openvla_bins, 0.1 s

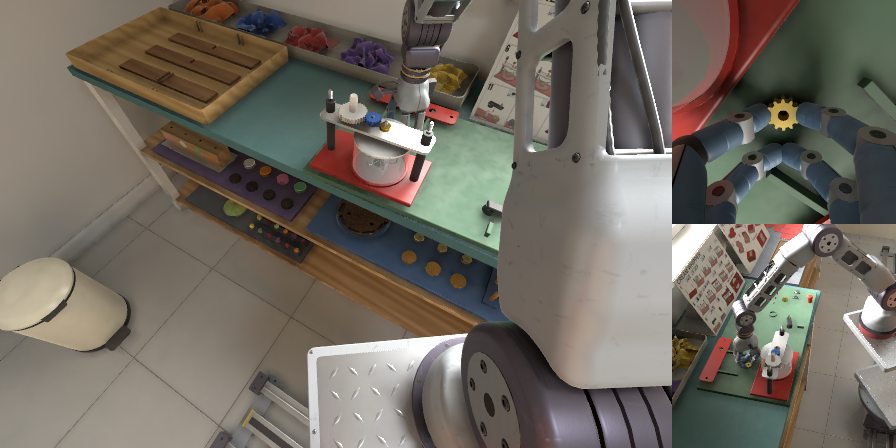R 163 -225 754, 0 55 83, -24 -81 54, 18, tips 18 -17 146, 18 17 146, -18 4 146, -18 -7 146. Head -5 56. Camera 534, 0 -55 -83

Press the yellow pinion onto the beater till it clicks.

128 128 128 128 128 128 6 128 128 128 128 128 128 128 128 128 128 128 128 128 128
